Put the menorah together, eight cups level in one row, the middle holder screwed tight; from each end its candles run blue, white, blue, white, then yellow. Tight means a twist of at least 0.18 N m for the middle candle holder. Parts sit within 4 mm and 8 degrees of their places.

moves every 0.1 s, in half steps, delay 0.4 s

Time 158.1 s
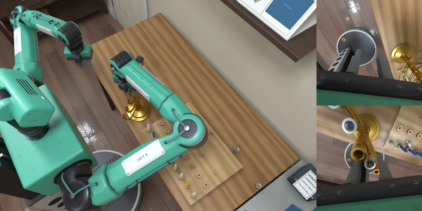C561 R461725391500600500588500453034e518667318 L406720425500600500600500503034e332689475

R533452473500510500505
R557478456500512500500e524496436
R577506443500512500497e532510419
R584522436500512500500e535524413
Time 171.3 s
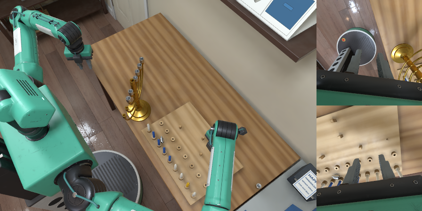C561 R558748324499600500545500411041e524690238 L406719425500600500600500503034e332689475

R586534448500508498500e506508511
R586536448502508498500
R586538448500508498504
R584540450500508498500
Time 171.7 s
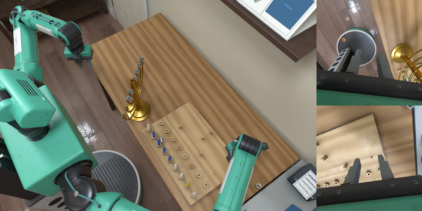C561 R576755314499600500539500408038e524694237 L406719425500600500600500503034e332689475

R577542455500508498500
R560542464500508498500
R541536478500506498500
R521518491
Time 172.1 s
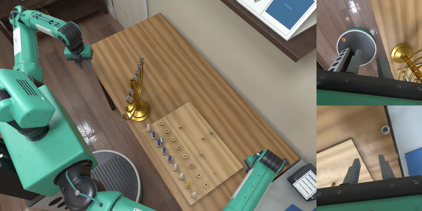C561 R595764303499600500533500406042e526697241 L406719425500600500600500503034e332689475

R504504497
R498496500500502498503
R498496500500502498503
R498498500500500500494
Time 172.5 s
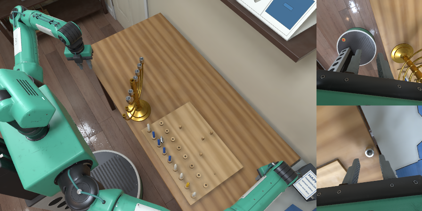C561 R605772297499600500529500404042e528701247 L406719425500600500600500503034e332689475

hold
hold
hold
hold
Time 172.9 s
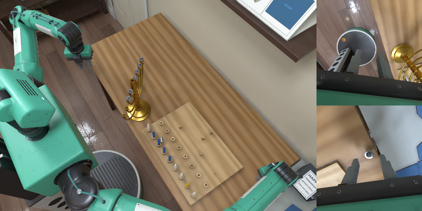C561 R605772297499600500529500404039e528701247 L406719425500600500600500503034e332689475

hold
R496496501
R496496503
hold
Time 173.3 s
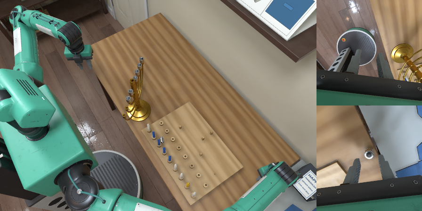C561 R605772297499600500529500404039e528701247 L406719425500600500600500503034e332689475

hold
hold
R498516498
R498534498502500498500
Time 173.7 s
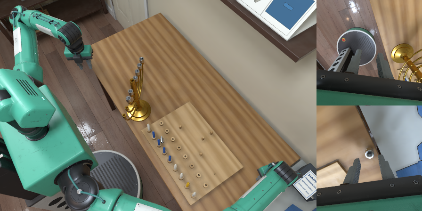C561 R605772297499600500529500404039e528701247 L406719425500600500600500503034e332689475

R498542498
R498538498
R498528498
R498518498
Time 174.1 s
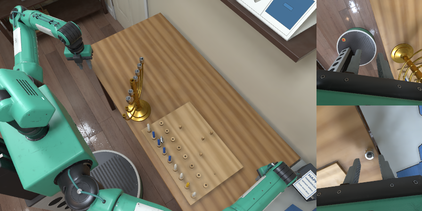C561 R605777297500600500529500404039e528703247 L406719425500600500600500503034e332689475

R498506500
hold
R496498501500500500474
hold
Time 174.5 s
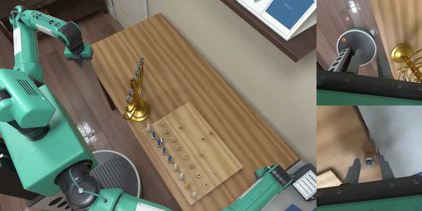C561 R605783297500600500529500404039e528706248 L406719425500600500600500503034e332689475

hold
hold
hold
hold
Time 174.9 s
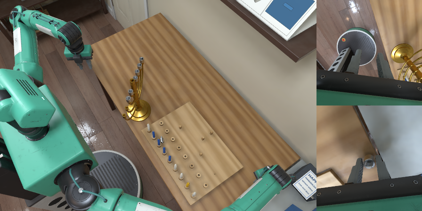C561 R605783297500600500529500404022e528706248 L406719425500600500600500503034e332689475

R498478498
R492458501500498498500
R468448514500494498500e495472478
R441446528500492500500e490468469
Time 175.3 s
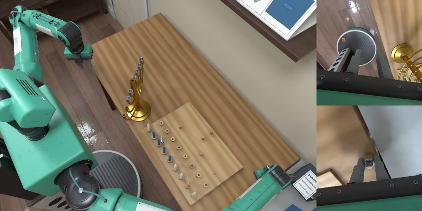C561 R605783297500600500529500404022e528706248 L406719425500600500600500503034e332689475

R424448538500492502500
R417452543500492502500
R413454544500492502500
R411454544500492502500
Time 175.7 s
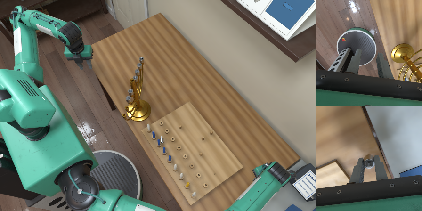C561 R599773300501600500533500405022e526700242 L406719425500600500600500503034e332689475

R411456542500492502500
R411456544500490502500
R411460544500492502500
R411464544500492500500e501482504
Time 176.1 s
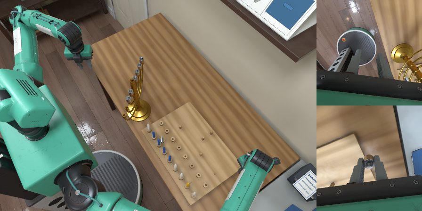C561 R580763309501600500538500408022e523697236 L406719425500600500600500503034e332689475

R409462544500492500500
R407462545500492502500
R409464544500490502500
R411462546500490502500
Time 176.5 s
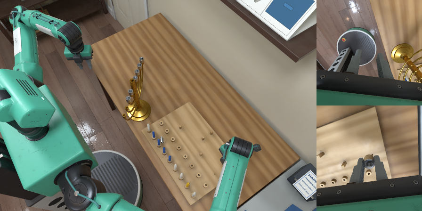C561 R561755319501600500544500410022e522694234 L406720425500600500600500503034e332689475

R410462548500492502500
R408462549500492502500e514474541
R407460547500492500500
R409460544500492500500
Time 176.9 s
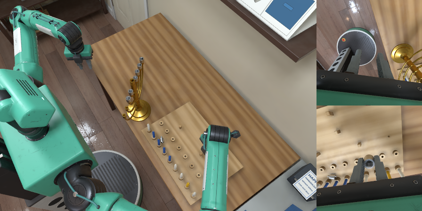C561 R542747329501600500550500414022e524691237 L406719425500600500600500503034e332689475

R407460543500492502500
R409462542500492502500
R411462542502490500500e510470563
R411464544502490500500e507464570
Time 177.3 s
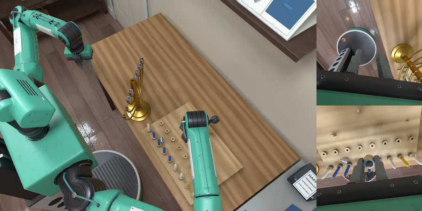C561 R522739340501600500555500417022e527685247 L406720425500600500600500503034e332689475

R411462544500492502500e506464574
R411462542500492502500e502464576
R409462542500492502500
R407462543500492500500
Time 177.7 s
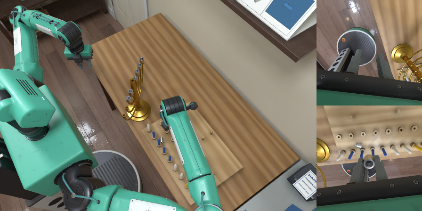C561 R502731349501600501561500421022e529678260 L406720425500600500600500503034e332689475

R409464542500490500500
R411466542502490502500e479462588
R409470542502492502500e475462588
R411476540500492500500e472468591
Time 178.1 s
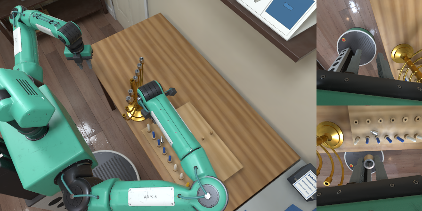C561 R482723359501600500566500425022e528670279 L406720425500600500600500503034e332689475

R428488532500492502500e475480572
R453498522502494502500
R479502509502496502500
R496500499
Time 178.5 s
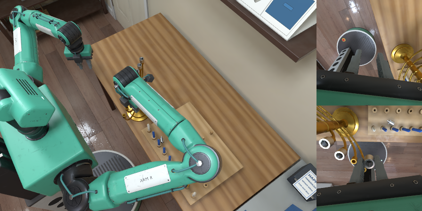C561 R460716370501600500571500430022e523661299 L406720425500600500600500503034e332689475

R501498496500500500500
R499498496
R497502496
R501516496
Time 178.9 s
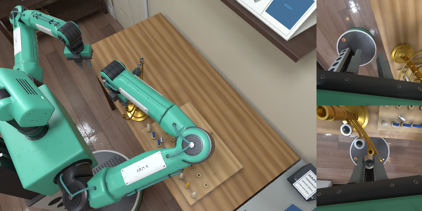C561 R456716373500600501573501432022e521660305 L406720425500600500600500503034e332689475

R503530496
R504532497500500498500
R502526498
R500514498500500500500
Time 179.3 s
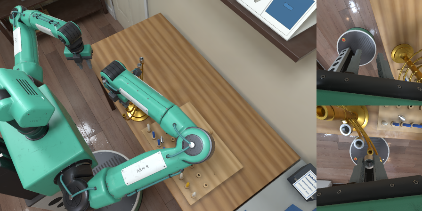C561 R456718372500600501573500432022e521661305 L406720425500600500600500503034e332689475

hold
hold
R500504498
R500506498500500500515
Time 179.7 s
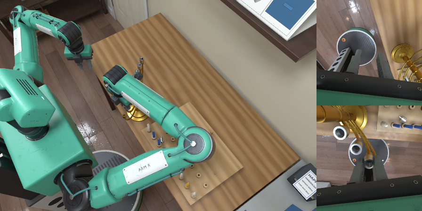C561 R457724372501600500573500432022e522664307 L406720425500600500600500503034e332689475

R500504498500500500512
hold
hold
R499494496
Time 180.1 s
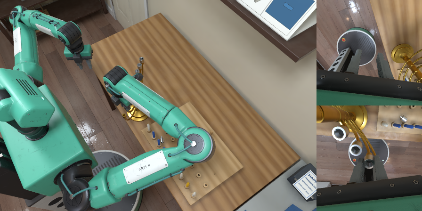C561 R457725372500600500573500432035e522664307 L406720425500600500600500503034e332689475

R499474496
R501450496500498500500e496476486
R509438493500492500500e495474480
R523438489500484500503e502484471
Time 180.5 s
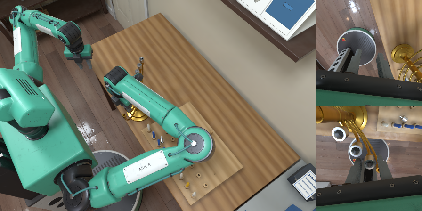C561 R457725373500600500573500432034e522664307 L406720425500600500600500503034e332689475

R545466478500478500500e514508456
R564498467500476500492
R573528460500478500500
R571548458500480500500
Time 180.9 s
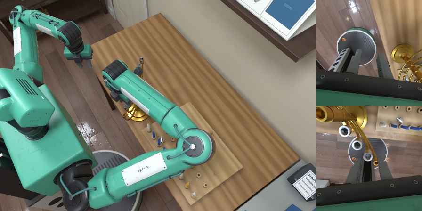C561 R459713372500600500577500436037e521660302 L406720425500600500600500503034e332689475

R560568466500480498500e525556444
R547580474500478498500e520556457
R534588481500478500500e516558470
R528594484500480500500e513558476
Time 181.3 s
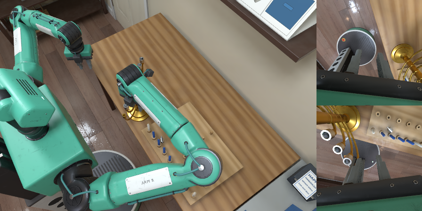C561 R476719363500600500588500452029e527669288 L406720425500600500600500503034e332689475

R520596487500480498503
R513594490500480498500
R505576493502486500496
R501554496502490500500
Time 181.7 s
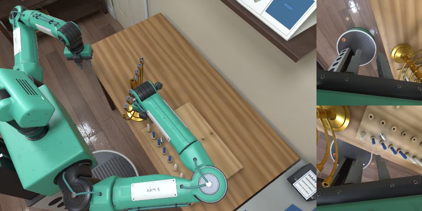C561 R484740360500600500594500467030e531682280 L406720425500600500600500503034e332689475

R500528498
R498508498500498500500
hold
hold
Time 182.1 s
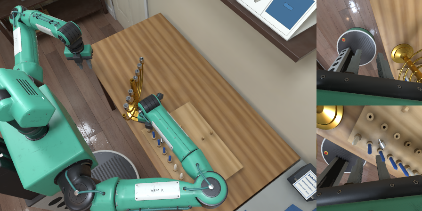C561 R485754359500600500597500477028e532692279 L406720425500600500600500503034e332689475

R500498498
hold
hold
hold
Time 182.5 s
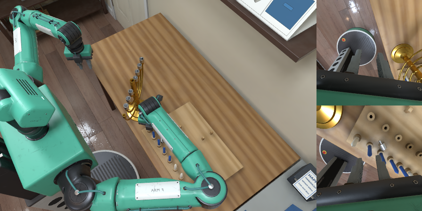C561 R485756359500600500597500477028e533693279 L406720425500600500600500503034e332689475

hold
R501500496
hold
hold
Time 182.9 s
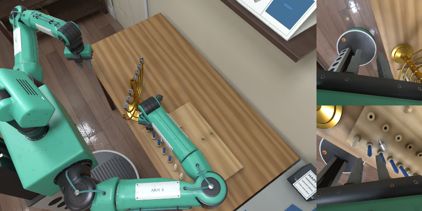C561 R485755359500600500597500477028e533693279 L406720425500600500600500503034e332689475

hold
R497520496
R497544496
R497554496e501522506
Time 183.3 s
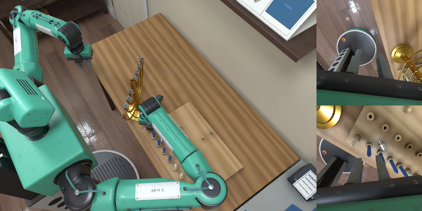C561 R485756359500600500597500477028e533693279 L406720425500600500600500503034e332689475

R499552496e501522504
R498540498
R498526498
R500512498
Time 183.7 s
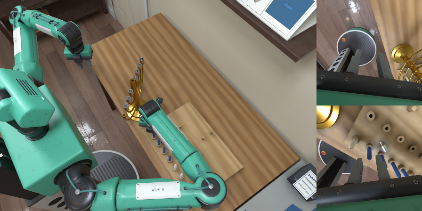C561 R485765358500600500597500477028e533697280 L406719425500600500600500503034e332688475

hold
hold
R500498498500500500472
hold
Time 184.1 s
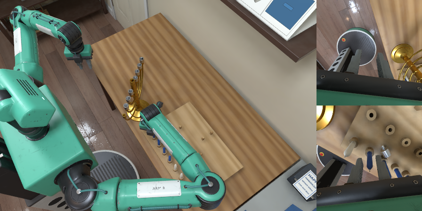C561 R485770358500600500597500477028e533700280 L406719425500600500600500503034e332689475

hold
hold
hold
hold
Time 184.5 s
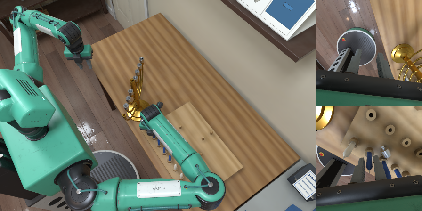C561 R485770358500600500597500477011e533700280 L406720425500600500600500503034e332689475

R500476498
R499452496
R498434498
R498426502
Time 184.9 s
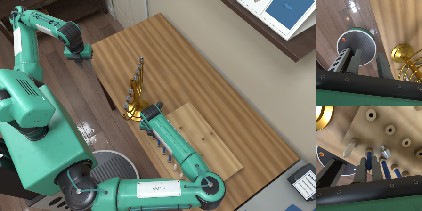C561 R485770358500600500597500477011e533700280 L406720425500600500600500503034e332689475

R498414514
R495404525e495446523
R493404537e491446540
R492410547e489452550
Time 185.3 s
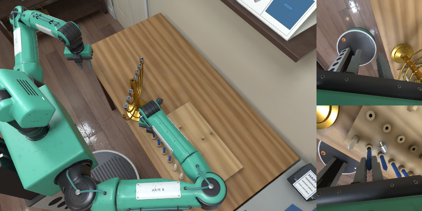C561 R485757359500600500597500477011e533694279 L406720425500600500600500503034e332689475

R491416552e485452554
R487420556
R486424562
R487428568
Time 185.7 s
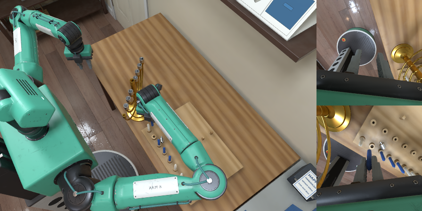C561 R484735368500600500597500477011e531682287 L406720425500600500600500503034e332689475

R488432574
R488436576
R486440579
R485444581e457466574
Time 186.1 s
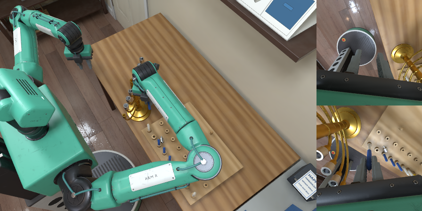C561 R481720381500600500597500477011e526673300 L406720425500600500600500503034e332689475

R483450585
R484458589
R482472591
R482482591
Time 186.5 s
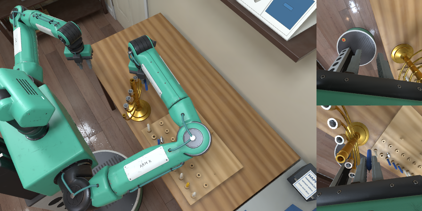C561 R478707399500600499597500477011e518666317 L406720425500600500600500503034e332689475

R482492593
R484500591
R487512572
R494520547
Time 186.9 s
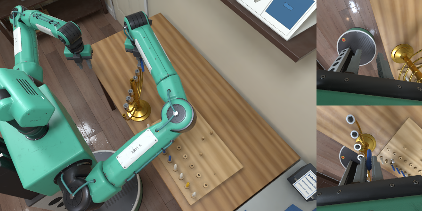C561 R474700420500600499597500477011e507663334 L406720425500600500600500503034e332689475

R501514520
R502504502
hold
hold
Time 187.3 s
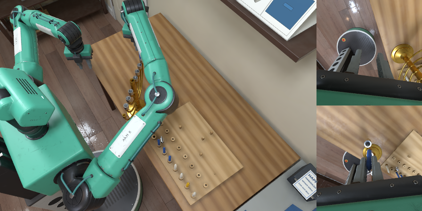C561 R471702437500600499597500477011e495665348 L406720425500600500600500503034e332688475

R500514498
R500528498
R502530498
R500524498
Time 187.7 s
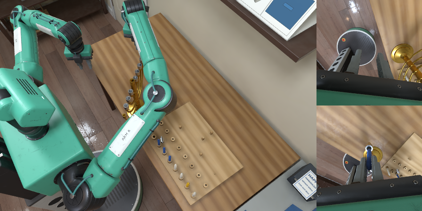C561 R472703437500600500597500477011e495665348 L406720425500600500600500503034e332688475

R497512496
hold
R499498496
hold
